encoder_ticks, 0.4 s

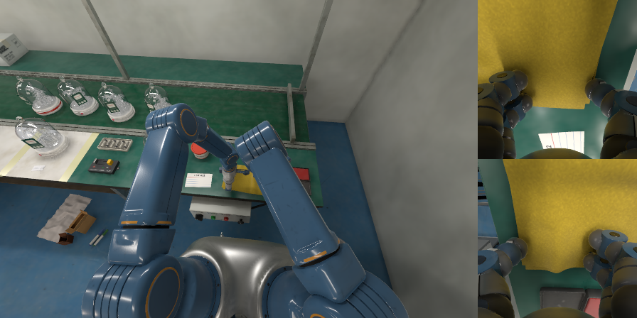R joints -33 89 -46 92 -110 -30 138, 469 -104 24, 0 0 -100, 100 0 0, 61, tips 0 -43 116, 15 41 117, -15 41 117. L joints 1 75 2 89 -55 26 52, 481 92 24, 0 -1 -100, -100 0 0, 57, tips 0 41 116, 15 -39 118, -15 -40 117. Torso joints 277. Camera 51 7 850, 56 6 -83, 10 -99 0
1667,3058,1521,3097,793,1701,3616,61,0,-43,116,15,41,117,-15,41,117,2062,2901,2069,3060,1417,2348,2638,57,0,41,116,15,-39,118,-15,-40,117,277

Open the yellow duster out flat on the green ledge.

1669,3064,1517,3087,788,1693,3625,45,0,-32,114,15,32,117,-15,32,116,2072,2909,2081,3040,1427,2365,2620,33,0,25,113,15,-26,116,-15,-26,115,277
